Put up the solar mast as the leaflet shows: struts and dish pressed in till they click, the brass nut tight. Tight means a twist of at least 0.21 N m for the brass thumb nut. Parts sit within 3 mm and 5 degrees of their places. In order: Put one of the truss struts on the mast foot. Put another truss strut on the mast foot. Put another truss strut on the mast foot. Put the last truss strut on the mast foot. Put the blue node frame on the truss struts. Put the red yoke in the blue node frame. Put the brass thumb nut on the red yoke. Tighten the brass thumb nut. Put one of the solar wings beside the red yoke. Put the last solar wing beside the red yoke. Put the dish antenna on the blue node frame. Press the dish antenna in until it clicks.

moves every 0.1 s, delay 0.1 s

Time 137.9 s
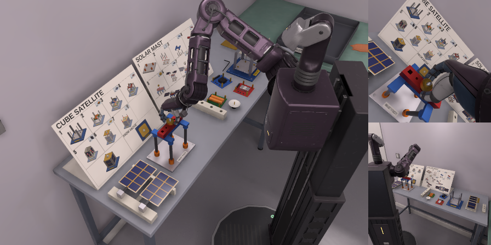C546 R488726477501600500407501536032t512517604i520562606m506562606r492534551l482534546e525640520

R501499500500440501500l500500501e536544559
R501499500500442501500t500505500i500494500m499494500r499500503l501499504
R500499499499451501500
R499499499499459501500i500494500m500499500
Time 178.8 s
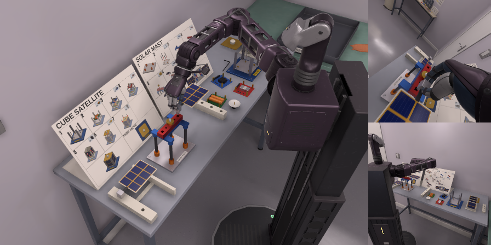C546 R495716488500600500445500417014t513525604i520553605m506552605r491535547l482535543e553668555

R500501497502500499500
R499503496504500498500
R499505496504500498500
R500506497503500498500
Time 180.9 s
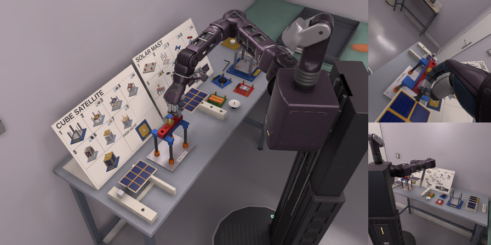C546 R495723487503600504445505417015t513524604i520553605m505552605r492536547l482535543e550669553

Rt500497500i500504500m500505500
R501500499t500495500i500507500m500507500r500500501l500500501
Ri500505500r500500503l500498504
Ri500503500r500499504l500499503
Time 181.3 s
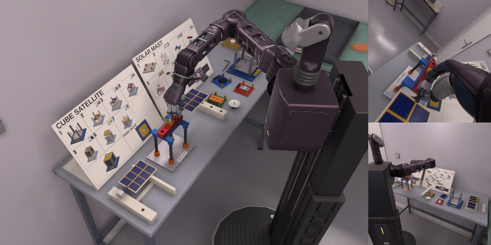C546 R495723487503600505445505417026t513519604i520558605m505558605r492536548l481535544e549669553

R500493499t500499500r500498506l501498504
R500481499l501499503
R500473499r500499503
R501473499t500501500l500500501
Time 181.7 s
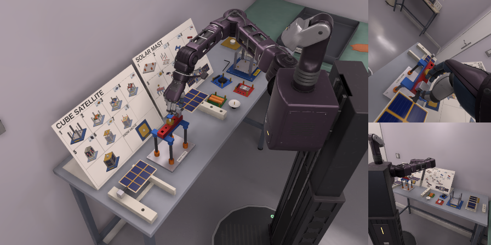C546 R495719487503600505445505417029t513518604i520560605m505560605r492534554l482533548e550668553

R501480499r500500501l500500501
R500489499l500500501
hold
hold
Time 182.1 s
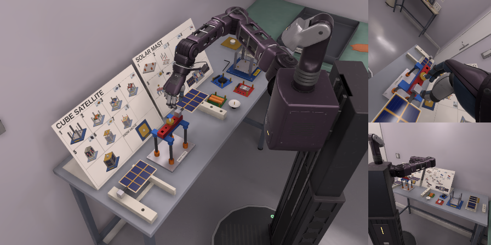C546 R495713487503600505445505417028t513519604i520560605m505560605r492534555l482533550e550666553

hold
B500501500
B504506500
B510516500
B517528500
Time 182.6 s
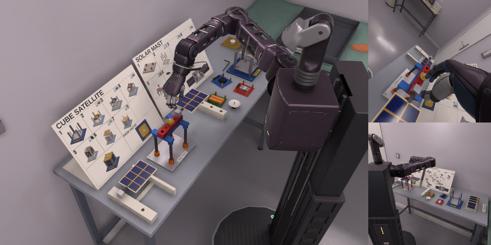C546 R495713487503600504445505417028t513519604i520560605m505560605r492534555l482533550e550666553

B523539500
B527547500
B531553500
B533556500
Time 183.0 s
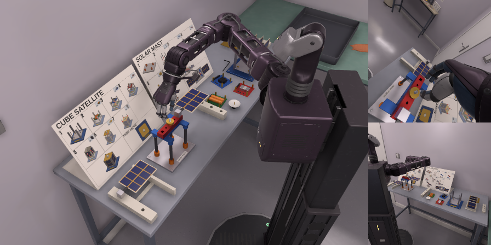C546 R485713472503600505445505417028t513519604i520560605m505560605r492534555l482533550e540666538

B533556499
B530552499
B527546500
B522537500
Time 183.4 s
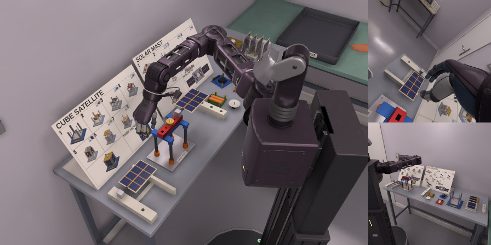C546 R470713450503600505445506417028t513519604i520560605m505560605r492534555l482533550e526666516

B516527500
B510516500
hold
hold
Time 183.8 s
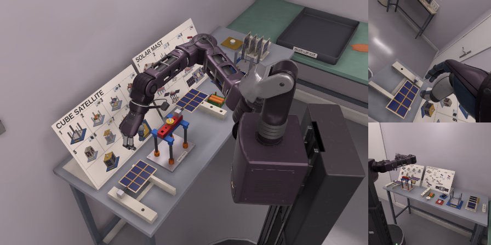C546 R462713437503600505445506417028t513519604i520560605m505560605r492534555l482533550e518666504

hold
hold
hold
R492514489500500500500t500496500i500504500m500504500
